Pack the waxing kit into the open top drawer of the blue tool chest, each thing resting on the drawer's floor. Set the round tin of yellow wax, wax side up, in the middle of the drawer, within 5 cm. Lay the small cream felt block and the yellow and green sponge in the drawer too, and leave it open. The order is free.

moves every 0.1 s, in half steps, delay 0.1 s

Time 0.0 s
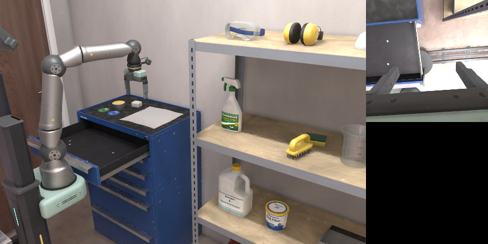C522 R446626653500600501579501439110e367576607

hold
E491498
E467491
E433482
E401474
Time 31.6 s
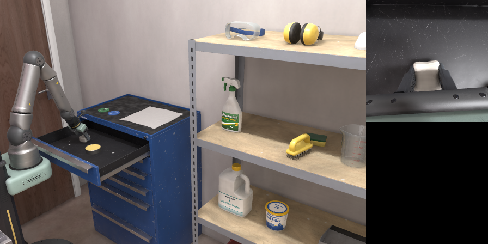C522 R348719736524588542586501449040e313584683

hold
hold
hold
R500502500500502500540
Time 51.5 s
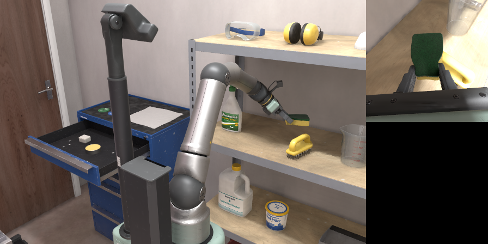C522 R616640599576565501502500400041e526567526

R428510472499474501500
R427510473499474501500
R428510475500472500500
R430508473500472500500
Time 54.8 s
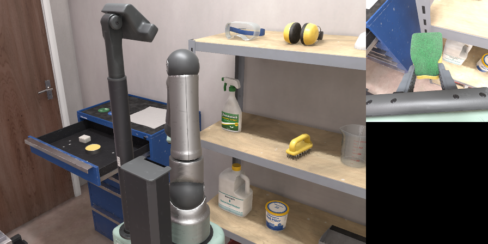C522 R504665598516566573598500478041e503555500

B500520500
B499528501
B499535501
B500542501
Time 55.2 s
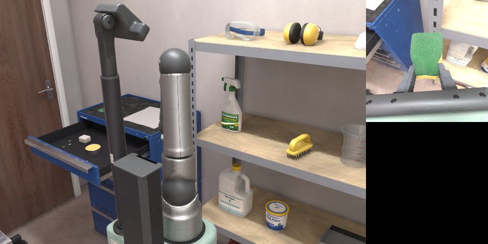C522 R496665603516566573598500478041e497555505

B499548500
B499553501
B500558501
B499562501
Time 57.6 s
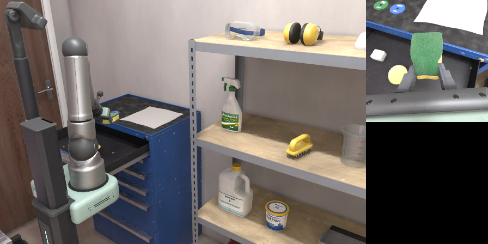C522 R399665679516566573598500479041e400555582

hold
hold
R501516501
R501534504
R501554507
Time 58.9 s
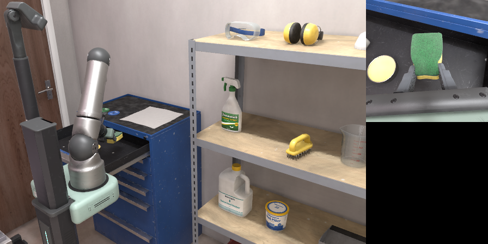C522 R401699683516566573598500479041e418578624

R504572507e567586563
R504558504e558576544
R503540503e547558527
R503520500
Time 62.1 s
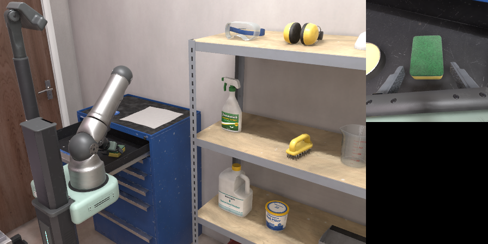C522 R401713684516566573598500479088e432595634

R497428491
R497430491499500501522e478426438
R504432493
R513432493
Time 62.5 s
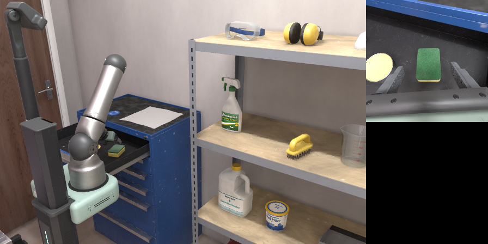C522 R401696682515566573598500479110e427576618

R520436492
R527440491500502500500
R536444491
R544446491499502501500e473456419
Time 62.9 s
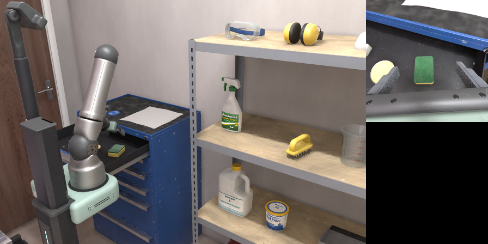C522 R407682680516566573598500479110e423564601

R548448490
R550446489497502500500
R551448487497504500500
R551450487
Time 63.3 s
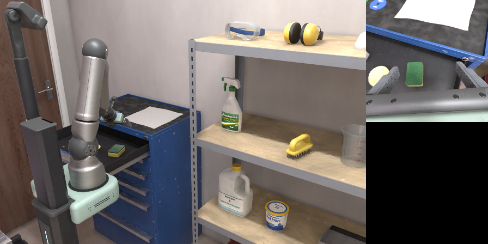C522 R418670677517568571597501477110e415556584

R551450490500502500500e474484440
R551452490499502501500
R541462491
R527474494499502499500
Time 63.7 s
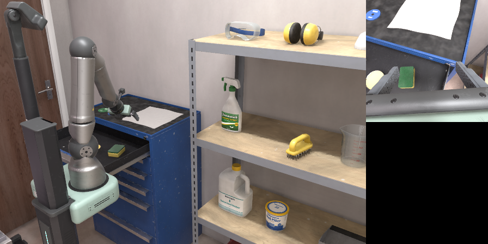C522 R429660675517569571597501476110e408553572

R517488498
hold
hold
hold
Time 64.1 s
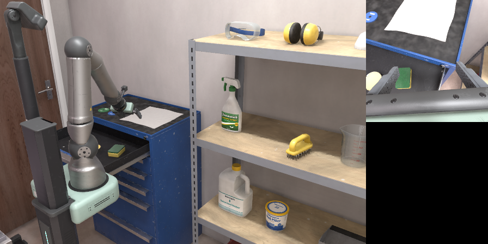C522 R431659675518569570597500475110e406553571

hold
hold
hold
hold
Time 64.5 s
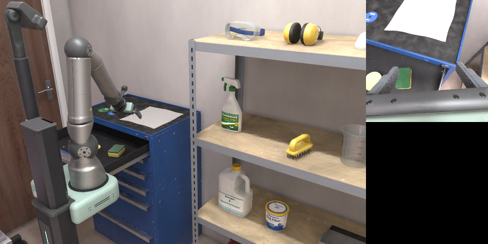C522 R431659675518569570597500475110e406553571

hold
hold
hold
hold
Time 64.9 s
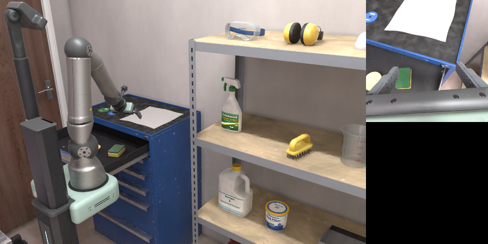C522 R431659675518569570597500475110e406553571

done
